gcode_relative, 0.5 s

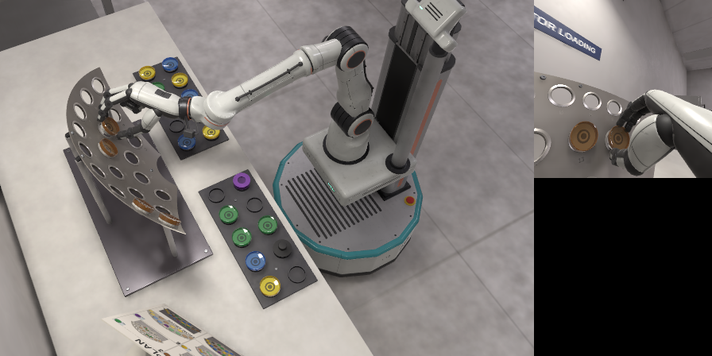R 809 -109 1071, 80 -20 -56, 31 -67 68, 46, tips 21 32 176, 34 99 178, 9 99 177, -14 61 80, -31 59 72. Base. Camera 887 903 2254, -26 -47 -84, -88 48 0

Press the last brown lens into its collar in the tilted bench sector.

G91 G1 X9.1 Y-1.7 Z-6.1 A0.0 B0.0 C0.0 S31.0
